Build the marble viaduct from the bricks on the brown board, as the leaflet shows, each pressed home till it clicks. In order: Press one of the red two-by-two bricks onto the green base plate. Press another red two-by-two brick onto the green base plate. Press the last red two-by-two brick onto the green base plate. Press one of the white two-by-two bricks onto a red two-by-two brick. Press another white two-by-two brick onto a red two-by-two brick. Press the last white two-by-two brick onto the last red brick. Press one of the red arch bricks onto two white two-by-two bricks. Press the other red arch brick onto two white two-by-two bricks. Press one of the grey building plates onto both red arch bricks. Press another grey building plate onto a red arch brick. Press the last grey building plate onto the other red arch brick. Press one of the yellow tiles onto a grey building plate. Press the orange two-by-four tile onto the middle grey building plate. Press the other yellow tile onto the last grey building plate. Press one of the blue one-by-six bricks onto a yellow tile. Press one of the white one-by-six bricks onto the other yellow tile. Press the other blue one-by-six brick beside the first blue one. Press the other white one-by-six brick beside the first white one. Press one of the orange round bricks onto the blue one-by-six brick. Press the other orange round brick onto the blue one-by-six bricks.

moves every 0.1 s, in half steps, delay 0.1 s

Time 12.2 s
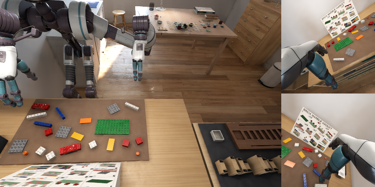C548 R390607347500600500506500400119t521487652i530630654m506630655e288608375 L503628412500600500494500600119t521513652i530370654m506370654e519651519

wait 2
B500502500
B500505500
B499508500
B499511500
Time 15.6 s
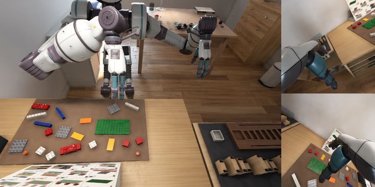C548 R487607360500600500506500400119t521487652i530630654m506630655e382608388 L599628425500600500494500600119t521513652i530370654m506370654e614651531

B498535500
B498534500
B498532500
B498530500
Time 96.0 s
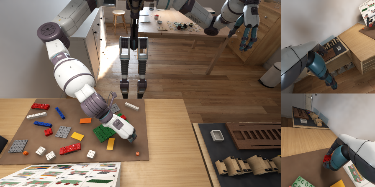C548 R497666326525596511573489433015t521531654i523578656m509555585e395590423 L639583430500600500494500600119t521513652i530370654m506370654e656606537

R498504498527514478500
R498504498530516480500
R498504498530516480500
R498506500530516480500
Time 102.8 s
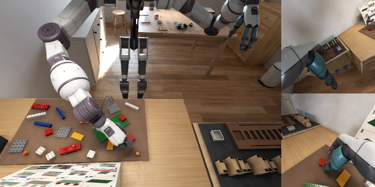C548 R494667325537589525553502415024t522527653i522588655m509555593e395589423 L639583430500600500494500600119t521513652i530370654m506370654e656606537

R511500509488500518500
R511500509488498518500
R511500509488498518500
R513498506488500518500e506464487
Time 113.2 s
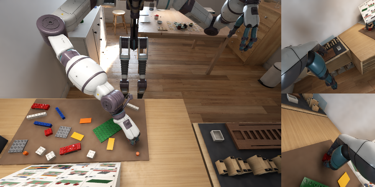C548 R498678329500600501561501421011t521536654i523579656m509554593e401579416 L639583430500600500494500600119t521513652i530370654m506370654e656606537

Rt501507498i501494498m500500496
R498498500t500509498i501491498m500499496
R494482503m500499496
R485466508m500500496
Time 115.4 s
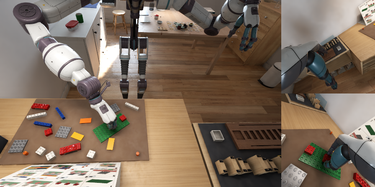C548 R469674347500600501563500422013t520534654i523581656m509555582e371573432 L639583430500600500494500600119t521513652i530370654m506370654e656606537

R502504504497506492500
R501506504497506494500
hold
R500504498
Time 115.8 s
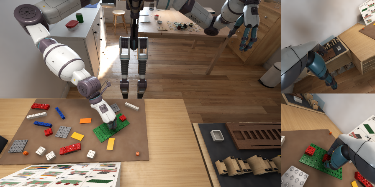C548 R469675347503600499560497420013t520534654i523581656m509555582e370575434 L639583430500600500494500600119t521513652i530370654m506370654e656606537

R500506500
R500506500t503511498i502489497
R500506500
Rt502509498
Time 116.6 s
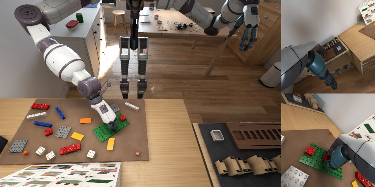C548 R469675347503600500560498420010t521537654i524578656m509555582e370575434 L639583430500600500494500600119t521513652i530370654m506370654e656606537

R500504500t501504499i500496499
R498502500t500501500i500500501
R498500500t500499500i500501500
R500498500
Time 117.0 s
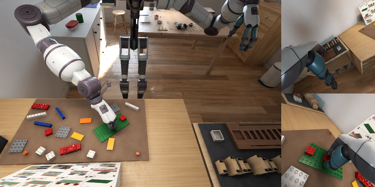C548 R469675347503600500560498420011t521536654i524579656m509555582e370575434 L639583430500600500494500600119t521513652i530370654m506370654e656606537

R500488500t500499500i500500499
R500478500t500499500i500501500
R500470498t500495500i499505500m500500501
R500474500t500493499i499508499m500499505
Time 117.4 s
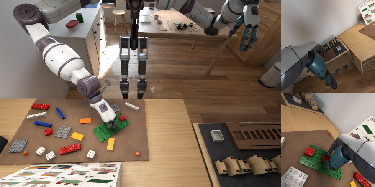C548 R469672347503600499560497420013t521534654i524580656m509555582e369574434 L639583430500600500494500600119t521513652i530370654m506370654e656606537

R500484500t500496499i499506499m500500507
Ri499502499m499500507
Rm499500506
Rt500501500m500500503
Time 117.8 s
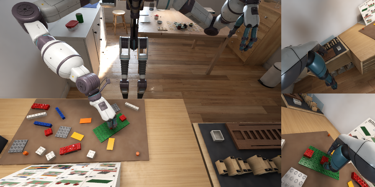C548 R469670347503600499560497420021t521530653i523586655m509555589e368573435 L639583430500600500494500600119t521513652i530370654m506370654e656606537

Rt500502500i500499500m500500503
Rt500505500i500496500
R500502502
R500502502502500502500t500504500i500496500e505492495
R500502500t500503500i500495500e505490493
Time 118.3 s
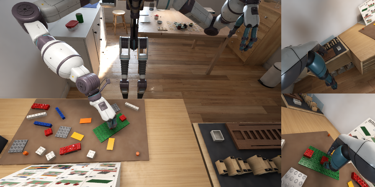C548 R469670347503600499560497420015t521534653i523584655m509554593e368573435 L639583430500600500494500600119t521513652i530370654m506370654e656606537

R502500498500500502500t500503500i501496500
Rt500503500i501495500
R500500500500500502500t500503500i501495500
R498500500500500502500t500504500
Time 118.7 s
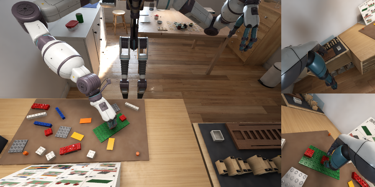C548 R469670347502600500560499420009t521537653i524579655m508554593e369572433 L639583430500600500494500600119t521513652i530370654m506370654e656606537

R500502502500500502500t500504500i500495500
R500502500500500502500t500504500i500496500
R500506500t500504500i500495500
R500512500t500504500i501495500
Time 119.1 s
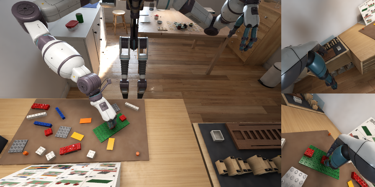C548 R469670347501600500560500420002t522541653i524573655m508554593e370571433 L639583430500600500494500600119t521513652i530370654m506370654e656606537

R500516500t500504500i501495500
R500512500t500504500i500499500
R498512500t500504500i500501500
R498516500t500504500
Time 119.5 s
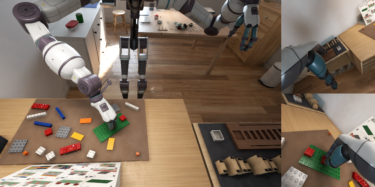C548 R469672347501600500560500420000t522545653i525568655m508554593e370573433 L639583430500600500494500600119t521513652i530370654m506370654e656606537

Rt500505500
Rt500504499i501495499m500500499
Rt501514495i502484495m500500496
Rt502523490i504475490
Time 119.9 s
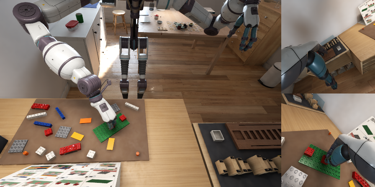C548 R469672347501600500560499420000t521549654i525569655m508554593e370573433 L639583430500600500494500600119t521513652i530370654m506370654e656606537

Rt503526489i505474488
R500506502t502516493i502485493
R498494500t504490501i497510500m500500502
R498486498t505479504i497520503m500500503
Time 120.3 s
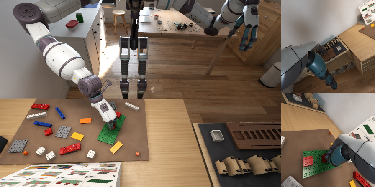C548 R469673348501600501560500420000t515559649i527557651m508554589e370573433 L639584430500600500494500600119t521513652i530370654m506370654e656606537

R500484498t504477505i495528505m500500503
R502484500t504476505i496524505m500500502
R500482502t503488501i498511501
hold
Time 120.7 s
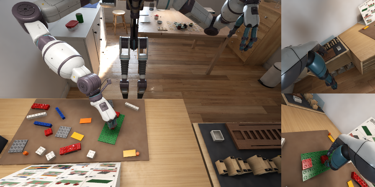C548 R469670347501600500560500420007t519539653i523579654m508554592e370572433 L639583430500600500494500600119t521513652i530370654m506370654e656606537

R500498500
Rt501499500i500501500
hold
Rt500502500i500499500
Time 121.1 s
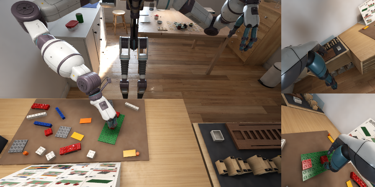C548 R469668347500600500560500420019t521531653i523585655m508554593e369571434 L639583430500600500494500600119t521513652i530370654m506370654e656606537

Rt500505500i500496500
R502502500
R502504498t500504500i500496500
R502506498t500503500i500496500
Rt500503500i501496500
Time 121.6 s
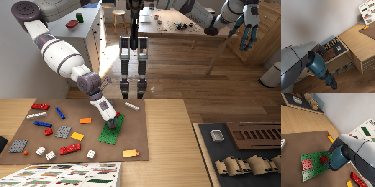C548 R469669347500600500560500420013t521535653i523582655m508554593e369571433 L639583430500600500494500600119t521513652i530370654m506370654e656606537

R502504500t500503500i501495500
R502504498t500503500i501495500
R502504498t500503500i500496500
R502504500t500503500i500496500
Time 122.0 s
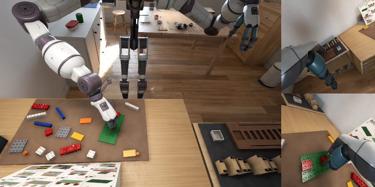C548 R470670347500600500560500420006t522539653i524576655m508554593e370572433 L639583430500600500494500600119t521513652i530370654m506370654e656606537

R502506500t500503500i500496500
R502510500t500504500
R502512500i500498500
R500512500t499504500
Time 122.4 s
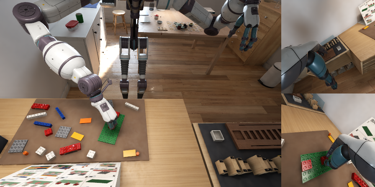C548 R470671347500600500560500420000t522542653i524571655m508554593e371573433 L639583430500600500494500600119t521513652i530370654m506370654e656606537

R498512500t500502499i501495499m500500499
R498514500t500506498i501492497m500500496
R498514500t501507498i502491497e505498495
R498514500t501508498i502490497m500500496e505498495
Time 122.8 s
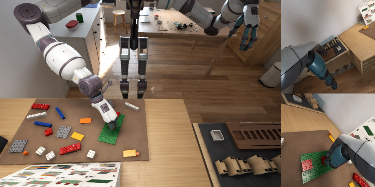C548 R470672346501600500560500420000t521545653i524571655m508554592e371574433 L639583430500600500494500600119t521513652i530370654m506370654e656606537

Rt501509498i502489497m500500496e504504498
Rt501510497i502488496m500500496
Rt501511497i502488496m500500496
Rt501510497i502489496m500500496
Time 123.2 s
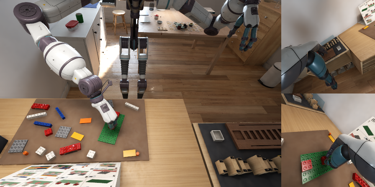C548 R470672346501600500560500420000t522544653i525570655m508555587e371573432 L639584430500600500494500600119t521513652i530370654m506370654e656606537

R498506502t500509497i501490497m500500496
R498500502m500500496
R500494500t500508498i501491497
R500490500t501507498m500501498
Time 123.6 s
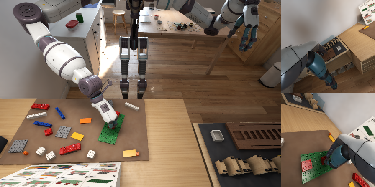C548 R470672347501600500560500420000t521544653i524570655m509555581e371573432 L639584430500600500494500600119t521513652i530370654m506370654e656606537

R500484500t501507498i501492497m500501498
R500484500t501506498i501494498m500501499
R500490500t500503499i500497499m500500501
Rm500499504
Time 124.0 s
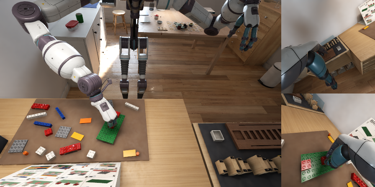C548 R470669346500600500560500420000t522543653i524569655m509556579e370571433 L639583430500600500494500600119t521513652i530370654m506370654e656606537

Rm500499504
Rt500503499i500498499m500499503
Rt500503499i500497499m500500501
Rt500500501i500504501m500500510
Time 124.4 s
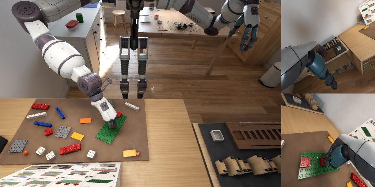C548 R470669346500600500560500420000t522546652i525566654m509555583e370571433 L639583430500600500494500600119t521513652i530370654m506370654e656606537

R500506500t500500501i500501500m500500509
R500500500t501504499i501496499m500500504 L500500500
Rt501509497i501491497m500500496
Rm500500496
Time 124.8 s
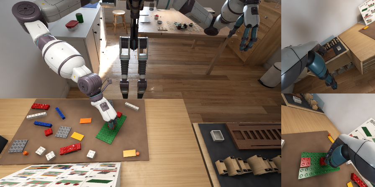C548 R470669346500600500560500420000t522547653i525566654m509554591e370571433 L639583430500600500494500600119t521513652i530370654m506370654e656606537

Rm500500496
Rm500500496
R494496499500504500500t500493501i499509501m500500506
R482488498500510500500t499490501i498513501
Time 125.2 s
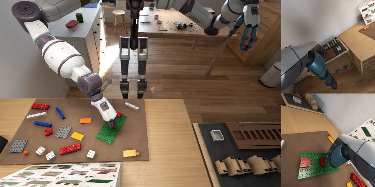C548 R470669346500600500560500420000t522549652i525565653m509554585e370571433 L639583430500600500494500600119t521513652i530370654m506370654e656606537

R459484495500522500500t500487501i498515501
R432490493500538500500t500487501i498513501
R410496491500552500500t500490500i499510500e462508537
R396498489500560500500i499506500e463508539
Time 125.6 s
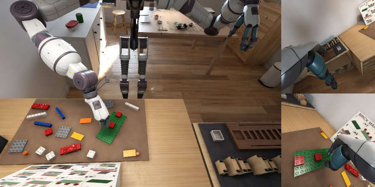C548 R459666345501600500541500409013t521535653i523582655m509554593e366572437 L639583430500600500494500600119t521513652i530370654m506370654e656606537

R389496486500564502500t500497500e466506537
R388500488500564502500e472508530
R389498486498564502500e477504525
R387500486500564502500e482504520
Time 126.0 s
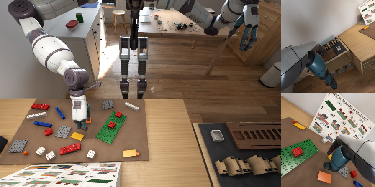C548 R436665343501600500496500400020t521530653i522586654m509554593e358573445 L639583430500600500494500600119t521513652i530370654m506370654e656606537

R387498484500564502500e490502513
R388508488500564502500e495506509
R390510488501564504500e500508502
R392510488501564504500e504508498
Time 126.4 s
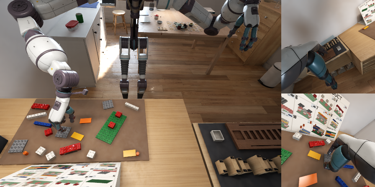C548 R412666340502600500451501413020t521530653i522586654m509554593e355574449 L639583430500600500494500600119t521513652i530370654m506370654e656606537

R399510487500560502500e507508493
R412510487500552502500e511506491
R432514491501540504500
R457520493501526504500
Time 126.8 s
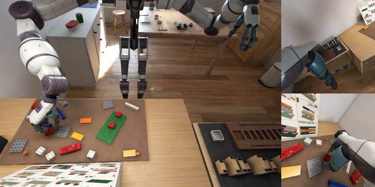C548 R391668337501600499420501440020t521530653i522586654m509554593e356575448 L639583430500600500494500600119t521513652i530370654m506370654e656606537

R477524497502514502500
R492518499
R498508498
R500504500
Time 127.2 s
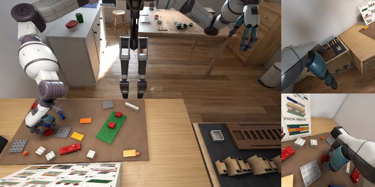C548 R387672337500600500415501447020t521530653i522586654m509554593e358578447 L639583430500600500494500600119t521513652i530370654m506370654e656606537

hold
hold
hold
R496512497
R491524495498502500500
